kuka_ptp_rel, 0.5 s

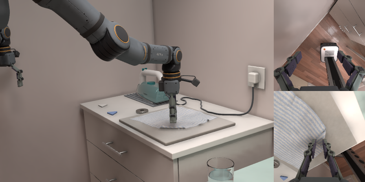R joints 25 31 50 29 -79 64, 493 -494 904, 0 0 -100, -100 -10 0, 21. L joints 23 0 85 0 -107 0, 532 215 1014, 0 0 -100, 0 -100 0, 106. Torso joints 916. Camera -759 -712 1312, 94 26 -23, 25 -96 -7

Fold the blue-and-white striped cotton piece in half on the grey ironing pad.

R: PTP_REL {A1 2.68, A2 -1.68, A3 -6.79, A4 -1.65, A5 4.01, A6 -1.91}
L: PTP_REL {A1 0.19, A2 -0.12, A3 -0.31, A4 -0.16, A5 0.07, A6 0.01}
